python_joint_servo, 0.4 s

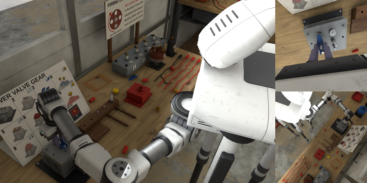R joints -72 100 82 105 79 95 -18, 698 148 153, 0 0 -100, -29 -96 0, 19. Torso joints 643. Base. Camera 256 667 957, 20 -74 -64, -95 -30 5
arm.servo_j([-1.249, 1.738, 1.431, 1.840, 1.371, 1.660, -0.320])
arm.gripper.move(0.019)
torso.move(0.643)
base.move(0.000, 0.000, 0.000)

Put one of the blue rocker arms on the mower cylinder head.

arm.servo_j([-1.247, 1.738, 1.432, 1.840, 1.371, 1.660, -0.322])
arm.gripper.move(0.030)
